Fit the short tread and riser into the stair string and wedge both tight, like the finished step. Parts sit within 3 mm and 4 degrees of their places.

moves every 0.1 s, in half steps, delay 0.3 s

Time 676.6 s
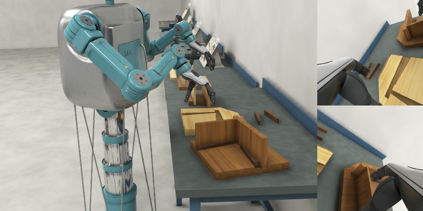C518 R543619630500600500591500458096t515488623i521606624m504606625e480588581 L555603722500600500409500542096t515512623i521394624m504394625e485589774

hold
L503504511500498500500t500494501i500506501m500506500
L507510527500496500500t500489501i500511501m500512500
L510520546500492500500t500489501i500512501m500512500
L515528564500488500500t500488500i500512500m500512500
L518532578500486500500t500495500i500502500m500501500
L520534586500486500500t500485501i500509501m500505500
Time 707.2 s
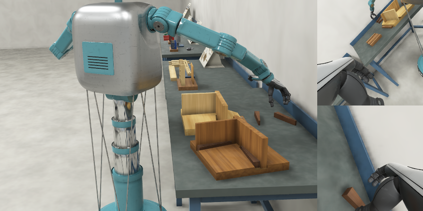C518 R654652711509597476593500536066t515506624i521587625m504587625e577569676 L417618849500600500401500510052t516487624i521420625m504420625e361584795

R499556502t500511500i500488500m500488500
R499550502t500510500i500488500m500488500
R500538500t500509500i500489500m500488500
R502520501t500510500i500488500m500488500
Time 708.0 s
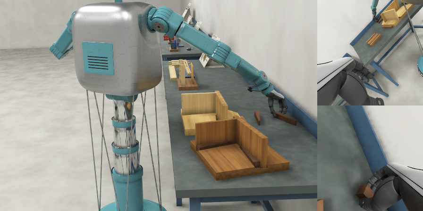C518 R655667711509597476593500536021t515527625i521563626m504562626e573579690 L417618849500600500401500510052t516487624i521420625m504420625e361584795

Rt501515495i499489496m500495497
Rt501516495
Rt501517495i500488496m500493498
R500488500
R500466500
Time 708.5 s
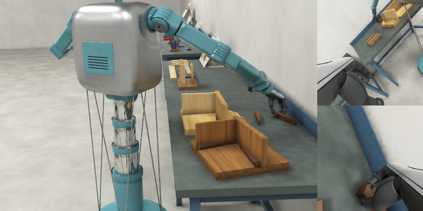C518 R655667711509597476593500536019t515528625i521562625m504562625e573579690 L417618849500600500401500510052t516487624i521420625m504420625e361584795

R501438498
R498414499e523434434
R498398499
R499390498
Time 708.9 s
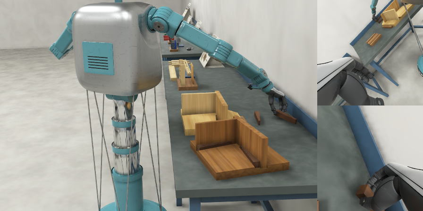C518 R655660712509597476593500536019t515528625i522562625m504561626e575574682 L417618849500600500401500510052t516487624i521420625m504420625e361584795

R501390496
R501394496
R500412500
R499436502
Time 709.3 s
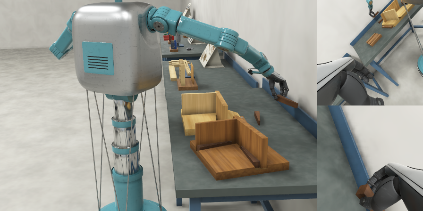C518 R655637711510596476593499536019t515528625i522561625m504561626e578559670 L417618849500600500401500510052t516487624i521420625m504420625e361584795

R501460502
R502482501
hold
hold
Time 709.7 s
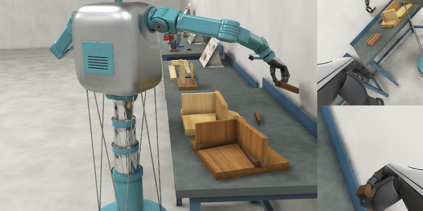C518 R655622711510597476593500536019t515528625i522561625m504561626e579551665 L417618849500600500401500510052t516487624i521420625m504420625e361584795

B497501500
B489504500
B478507500
B467511501
B457514501
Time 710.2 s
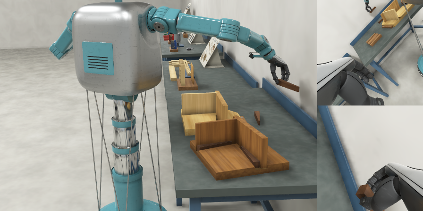C518 R654622711509597476593500536019t515528625i522561625m504561626e578551665 L417618849500600500401500510052t516487624i521420625m504420625e360584794

B450517501
B445519501
B442520501
B441520501
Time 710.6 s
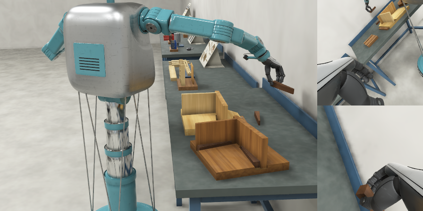C518 R641622700509597476593500536019t515528625i522561625m504561626e563551652 L403618838500600500401500510052t516487624i521420625m504420625e344584781

B442519501
B446518501
B453516501
B461513501
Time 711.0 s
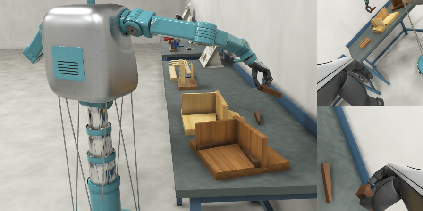C518 R620622683509597476593500536019t515528625i522561625m504561626e542551634 L381618820500600500400500510052t516487624i521420625m504420625e323584763

B470510500
B481507500
B492503500
hold
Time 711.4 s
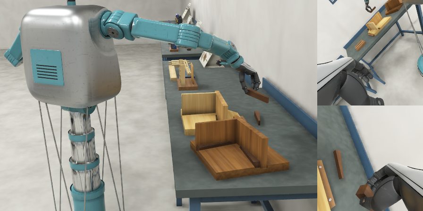C518 R605622670510597476593500536019t515528625i522561625m504561626e530551624 L366618807500600500400500510052t516487624i521420625m504420625e311584752

hold
hold
hold
hold
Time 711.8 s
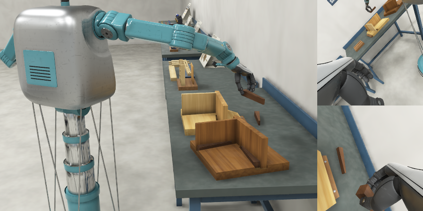C518 R601622667510597476593500536019t515528625i522561625m504561626e526551621 L362618803500600500400500510052t516487624i521420625m504420625e307584748

hold
hold
R486502506500494500500
R469502516500488500500
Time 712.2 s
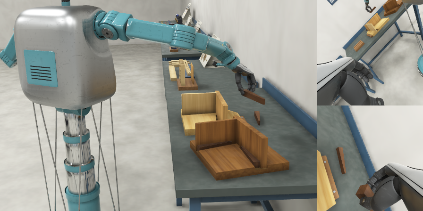C518 R601622667509597476593500536019t515528625i522561625m504561626e526551621 L362618803500600500400500510052t516487624i521420625m504420625e307584749

R449502525500482500500t502517495m501493497
R435504534501478502500
R421506545501472502500
R413506551501468502500
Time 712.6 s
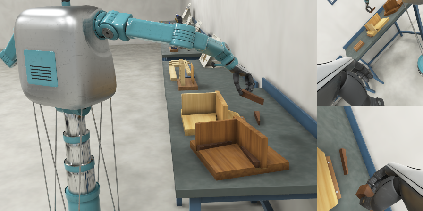C518 R598622669511597476591500540019t515528625i522561625m504561626e525550619 L362618803500600500400500510052t516487624i521420625m504420625e307584748

R409506550501468502500
R410506548501468504500
R409508550501466504500
R412510548501466502500
